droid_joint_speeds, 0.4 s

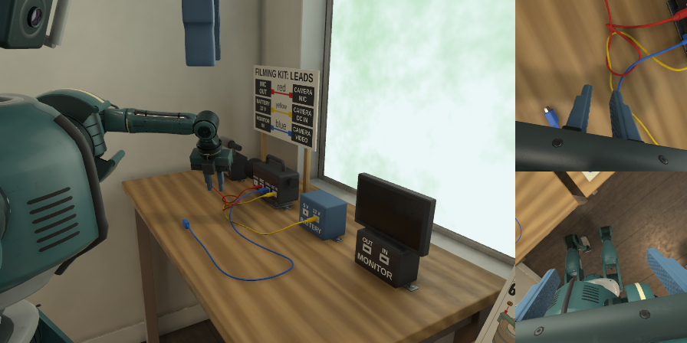R joints 148 33 -96 88 -40 115 -115, 322 -144 498, 0 0 -100, 0 -100 0, 110. L joints 100 109 -104 114 65 -85 85, 284 591 105, 7 34 -94, 98 -21 0, 24. Torso joints 342. Base. Camera 346 -503 501, 5 95 -31, 100 -6 0

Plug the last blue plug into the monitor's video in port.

[0.00, 0.00, 0.00, 0.00, 0.00, 0.00, 0.00, 0.00, -0.07, 0.14, -0.04, 0.29, -0.04, -0.21, 0.87, 0.79, 0.000, 0.000, 0.000, 0.000]
